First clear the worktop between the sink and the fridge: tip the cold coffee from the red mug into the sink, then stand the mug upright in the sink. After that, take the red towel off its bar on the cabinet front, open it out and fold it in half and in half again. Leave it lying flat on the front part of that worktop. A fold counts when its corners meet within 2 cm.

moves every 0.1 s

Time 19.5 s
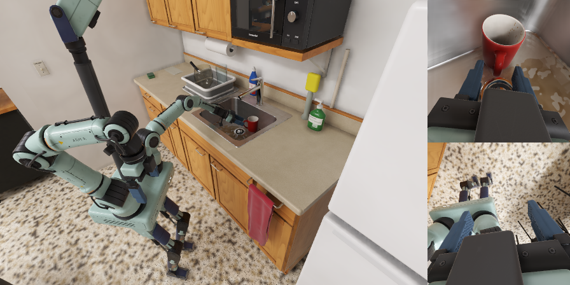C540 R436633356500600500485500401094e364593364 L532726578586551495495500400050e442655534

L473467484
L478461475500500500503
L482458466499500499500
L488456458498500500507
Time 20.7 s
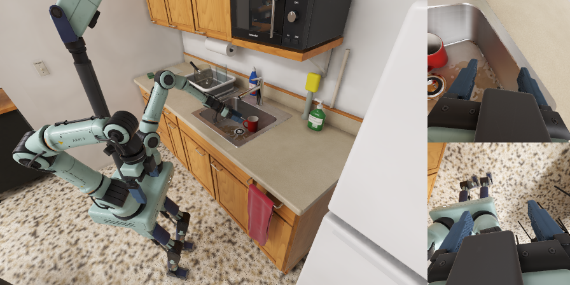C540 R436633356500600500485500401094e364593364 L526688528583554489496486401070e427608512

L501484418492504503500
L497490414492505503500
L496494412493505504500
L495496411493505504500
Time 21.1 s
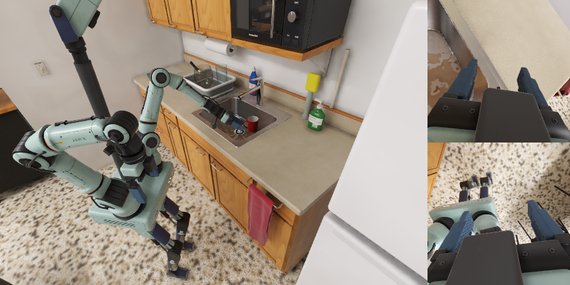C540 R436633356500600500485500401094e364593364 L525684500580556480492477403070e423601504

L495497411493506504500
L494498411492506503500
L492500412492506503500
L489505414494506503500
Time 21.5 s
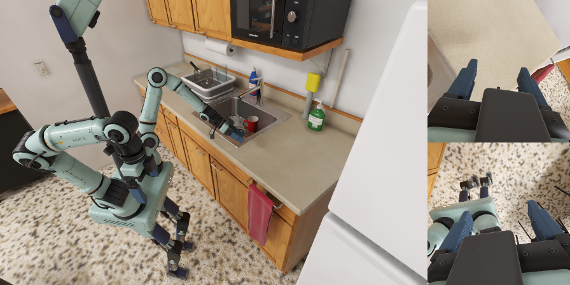C540 R436633356500600500485500401094e364593364 L522684471576557470487468406070e423599499

L485511417495506503500
L481518421497507502500
L476525425499507502500
L474529428500507501500
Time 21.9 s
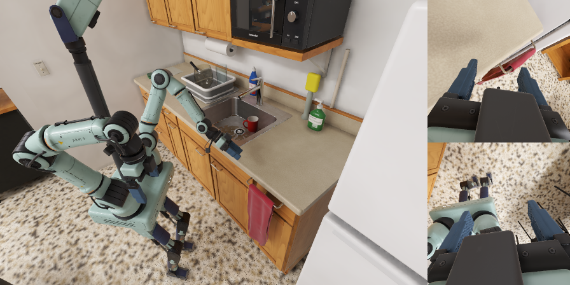C540 R436633356500600500485500401094e364593364 L515690444572558462480465408070e429600495

L473531429500507501500
L474532430500507500500e542517476
L475533432500507498500
L478536440499507494500
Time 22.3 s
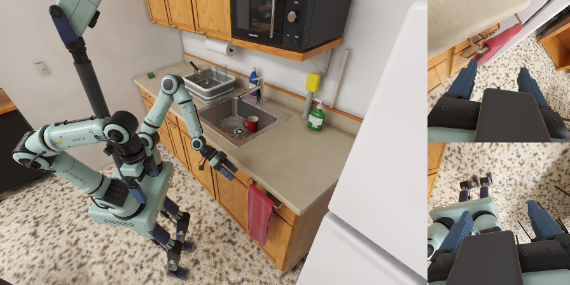C540 R436632356500600500485500401094e364593364 L506700421569557457473465410070e442605486

L482541453499508489500
L489547471498508484500
L494553489498509479500
L497559504499509476500
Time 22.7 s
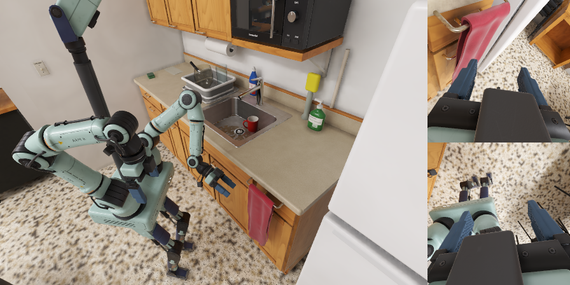C540 R436633356500600500485500401094e364593364 L502716412574543449458470414070e461621478

L497562512500509474500
L496564516501509475500
L496565518502508477500
L495563518503508479500
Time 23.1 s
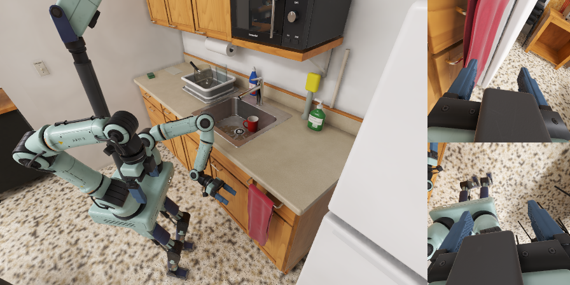C540 R436633356500600500485500401094e364593364 L501737417578522442444485419070e475653476

L495559517503508481500
L496550514503507484500
L497538511502505488500
L498524507502503492500
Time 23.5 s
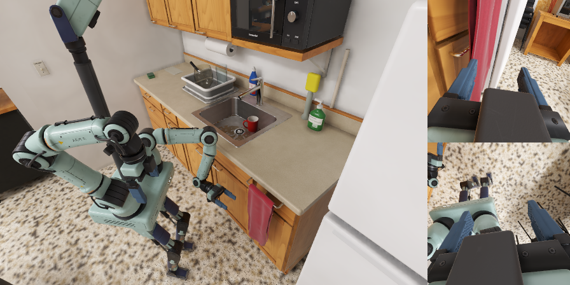C540 R436632356500600500485500401094e364593364 L500753422576510436436498423070e477676476

L499512504
hold
hold
hold
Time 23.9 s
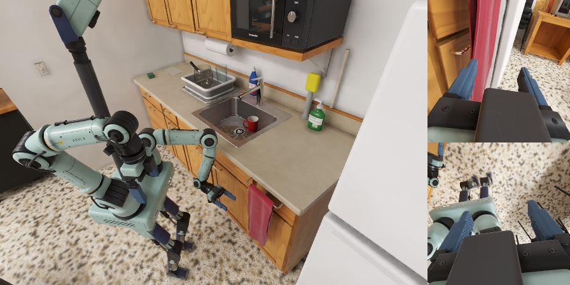C540 R436632356500600500485500401094e364593364 L500755422576509436435500424070e476680476

R500501500 L499502500
R499505500e499505499 L498506500e496506503
R499511500e499510499 L497512500e492512506
R498518500e499517498 L496519500500500501500e488517508
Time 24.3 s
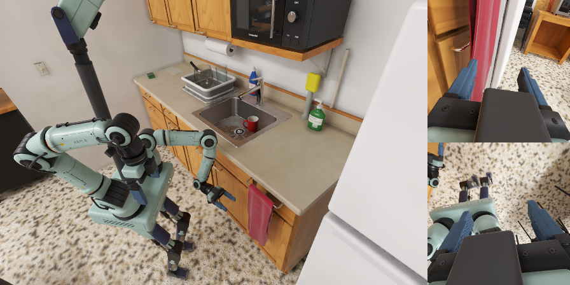C540 R436635356500600500485500401094e364594364 L499758422576509436435500424070e475682477

R497522500500500500500e500523498 L497522500e486521508
R498527500e500527498 L499527500e486525507
R501532500e500529499 L502532500e486530506
R502532500e500529499 L503531500e488530505
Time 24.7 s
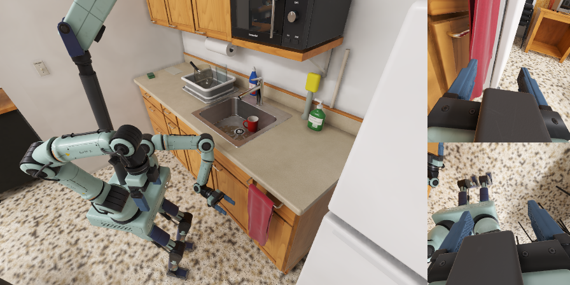C540 R436644356500600500485500401094e363602364 L499768422576509436435499424070e471690479

R501529500e500528499 L502528500e490528504
R501526500e500527499 L501526500e492526503
R501526500e500526499 L501526500e493526503
R501526500e501526499 L501525500e494525502
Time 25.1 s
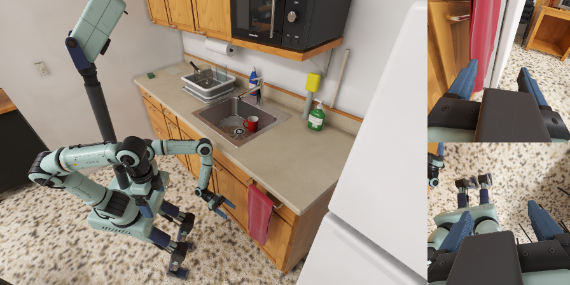C540 R436654356500600500485500401094e363611363 L499777422576509436435499424070e468699481

R501526500e500526499 L502525500e495526502
R500525500e500526499 L501525500e495526502
R500527500e500526500 L501526500e496527502
R500528500e500526500 L501528500e496529502
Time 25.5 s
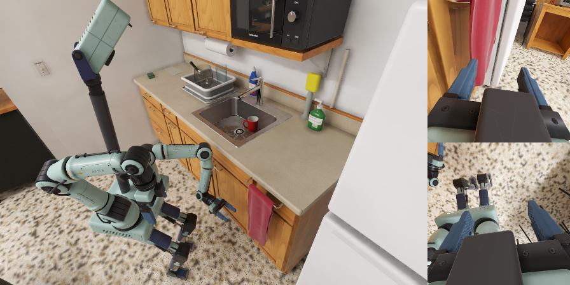C540 R436662356500600500485500401094e363620363 L499785422576509436435499424070e466708481

R501528500e500526500 L501527500e497528502
R501527500e500526499 L501527500e497529502
R501527500e500526499 L500527500e498528502
R501527500e501526500 L500527500e499528502
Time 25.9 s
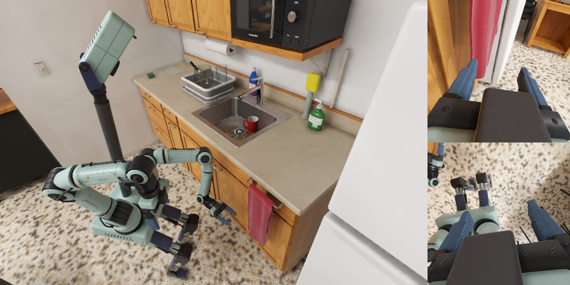C540 R436671356500600500485500401094e363628363 L500795422576509436435499424070e465717482

R500528500e500527500 L500528500e499529501
R500527500e500527500 L501527500e500529502
R500528500e500528500 L501528500e500529502
R501527500e501528500 L501527500e501529502
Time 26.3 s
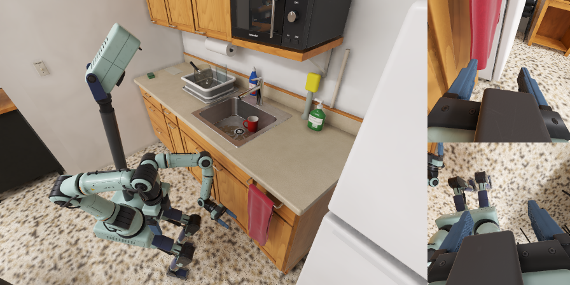C540 R436681356500600500485500401094e364637363 L500804422576509436435499424070e465726483

R501527500e501529500 L500527500e501529502
R500527500e501529500 L500527500e502529503
R500525500e501530500 L500525500e502528504
R500522500e501530500 L501521500500500499500e503525504
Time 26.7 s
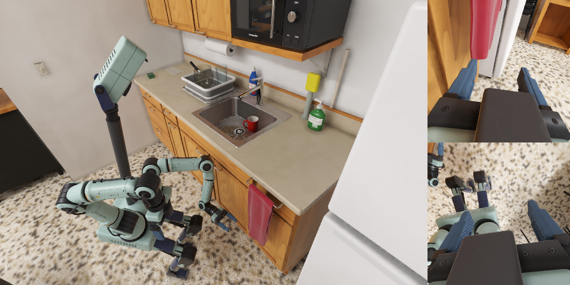C540 R436689356500600500485500401094e364647363 L500812422576509436435499424070e466736484

R500516500e502525500 L501515500e503519504
R499509500e501517500 L500509500e502512504
hold
hold
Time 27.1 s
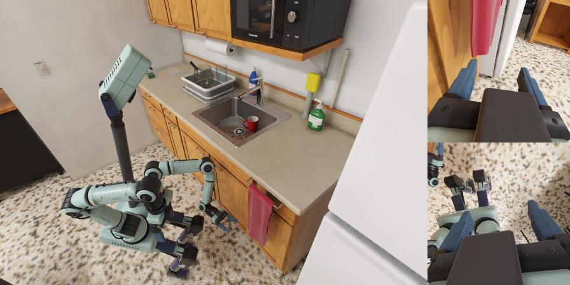C540 R436692356500600500485500401094e364654363 L500815422576509436435500424070e466740485

hold
hold
L505502500499501500500
L512503500499502500500
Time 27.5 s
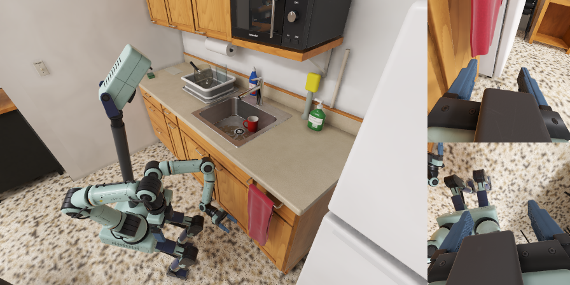C540 R436692356500600500485500401094e364654363 L501815422576508435435499424070e466741485

L524506499499505499500
L533509499499507499500
L540510498499508499500
L542510497499508499500
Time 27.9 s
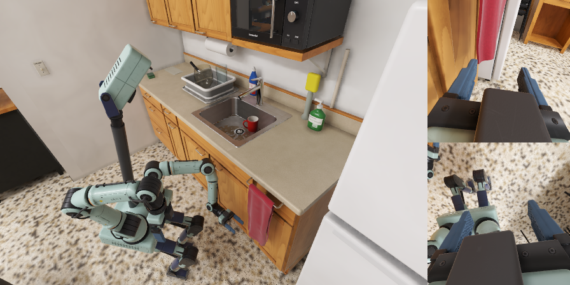C540 R436692356500600500485500401094e364654363 L511818421571506430429499429070e466742484

L539509493500507499500
L535507489500506499500
L529504483500504500500
L526502480500503500500
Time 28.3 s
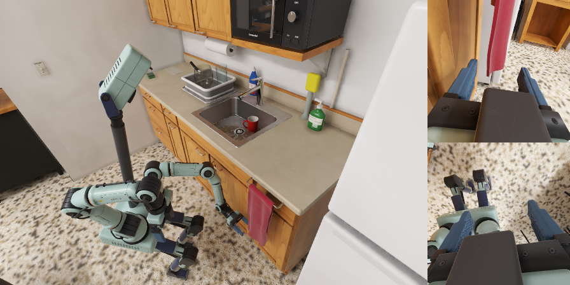C540 R436692356500600500485500401094e364654363 L523820417566505425425500434070e466746480

L523501477500502500500
L522501477500502500500
L521501477500502500500
L520501480500502500500
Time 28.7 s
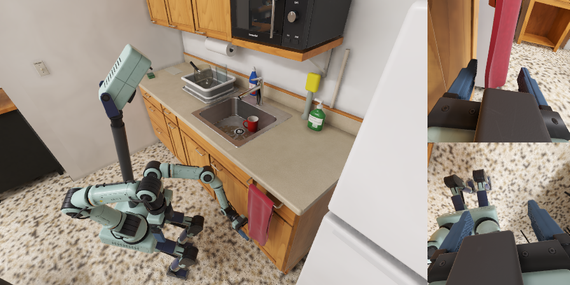C540 R436692356500600500485500401094e364654363 L530820409564505423423500436070e466750474

L516501483
L512501488
hold
L503500497
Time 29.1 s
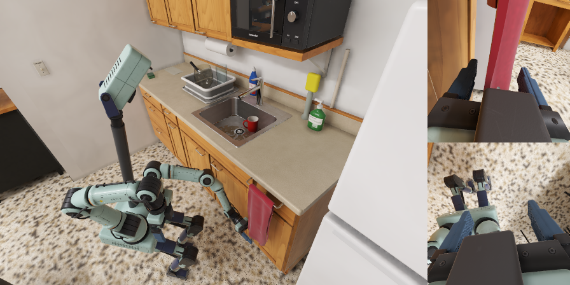C540 R436692356500600500485500401094e364654363 L534821405563505422422500437070e465752470

hold
L501500500500500500460
L500500500500500500460
L500501500500501500460
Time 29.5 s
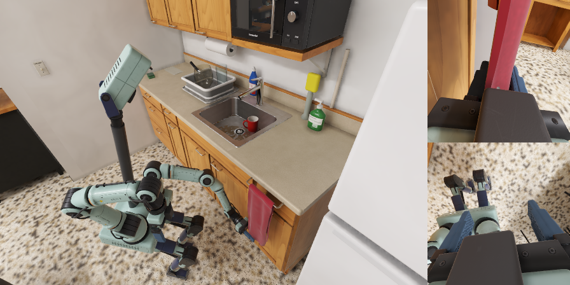C540 R436692356500600500485500401094e364654363 L534821405563505422422500437025e465752470

L500501500500500500466
L500500500
L500500500500500500500
hold
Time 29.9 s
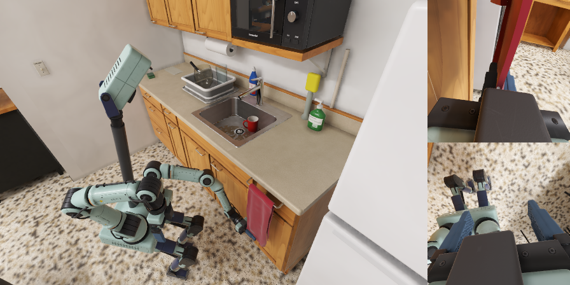C540 R436692356500600500485500401094e364654363 L534821405563505422422500437008e465753470

hold
hold
hold
hold
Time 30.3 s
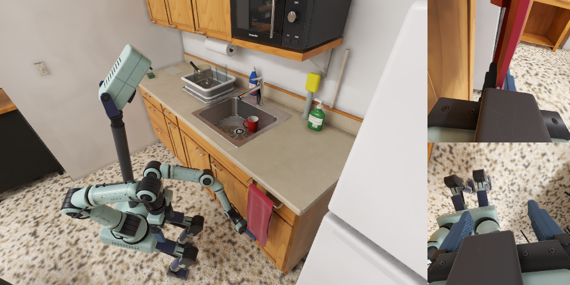C540 R436692356500600500485500401094e364654363 L534821405563505422422500437008e465753470

hold
hold
hold
hold
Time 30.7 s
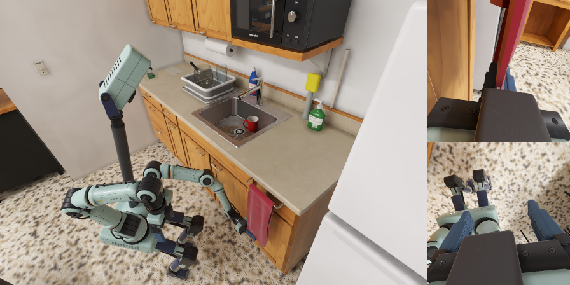C540 R436692356500600500485500401094e364654363 L534821405563505422422500437008e465753470

hold
hold
hold
hold
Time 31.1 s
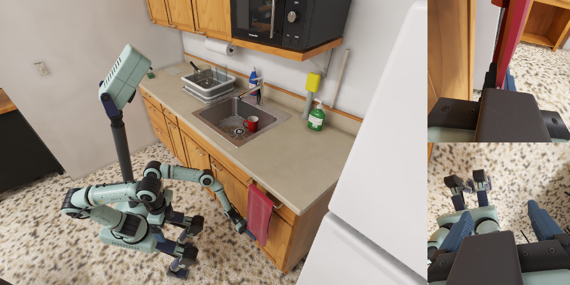C540 R436692356500600500485500401094e364654363 L534821405563505422422500437008e465753470

hold
hold
L496498497499499501500
L491496494498499502500
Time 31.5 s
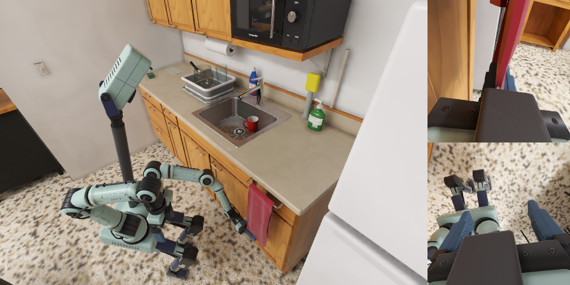C540 R436692356500600500485500401094e364654363 L533820405563505422422499437008e465752470

L482492488496498504500
L476489483494497506500
L468486478492496508500
L465483476490495509500
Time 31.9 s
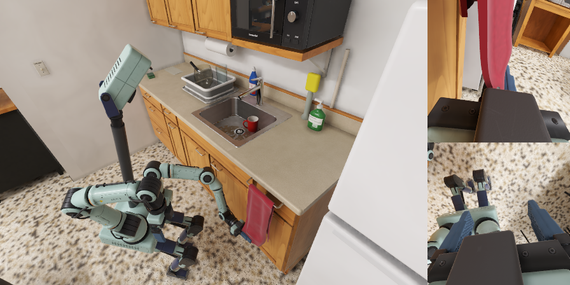C540 R436692356500600500485500401094e364654363 L525817399565505424425489435008e467748471

L464483476490495509500
L467485478491496508500
L474489482493497506500
L481492487495498504500
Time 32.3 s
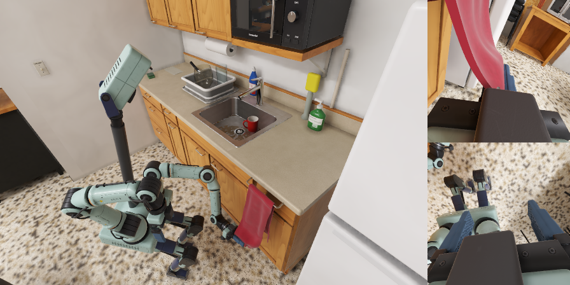C540 R436692356500600500485500401094e364654363 L514812393569504427430476433008e467744470

L490495492497499503500
hold
L499499499
hold
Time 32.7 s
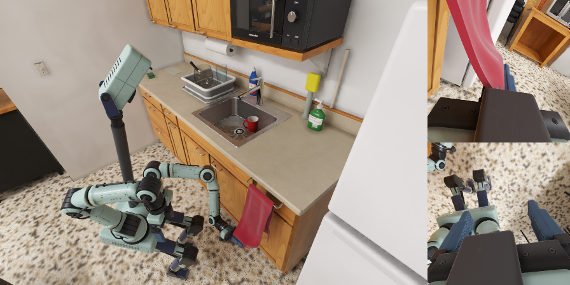C540 R436692356500600500485500401094e364654363 L512811391569504428431474433008e467743470

hold
hold
hold
hold
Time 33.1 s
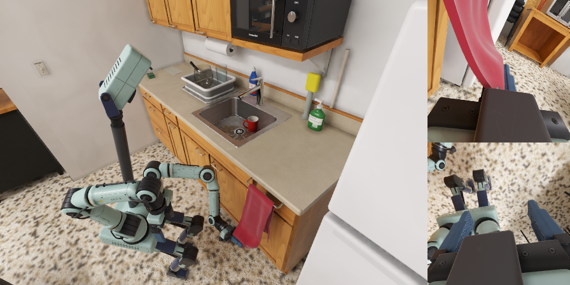C540 R436692356500600500485500401094e364654363 L512811391569504428431474433008e467743470

hold
R500498500 L500498500
R500494500e499493500 L500494500e499494499
R500488500e498487500 L500488500e498489499
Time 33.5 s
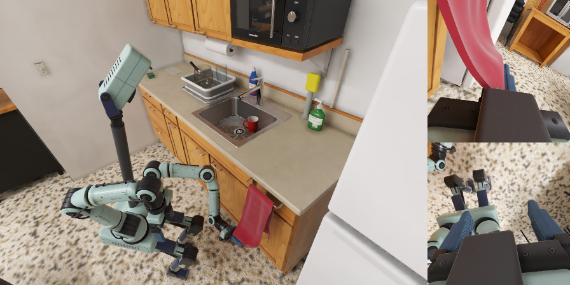C540 R436691356500600500485500401094e364653363 L512810392569504428431474433008e467743470

R500482500e498479500 L500481500e497482499
R500478500e498475500 L500477500e497478500
R500472500e499472499 L501471500500499500500e497473500
R500467500e500471499 L501467500e498469501
